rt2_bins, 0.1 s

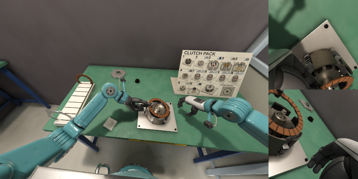R 445 -246 67, 10 6 -99, 85 52 12, 40, tips 15 19 124, 23 74 125, 7 74 125. L 429 -39 104, 4 -100 -5, 12 -4 99, 0, tips 16 -37 125, 17 -50 125, 6 -45 63. Base. Camera 135 8 546, 67 7 -74, 10 -100 0

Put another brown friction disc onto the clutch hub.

0 128 128 128 128 128 128 148 128 128 128 128 128 128 128 128 128 128 128 124 125 127 126 255 128 128 128 128 128 128 128 128 128 128 128 128
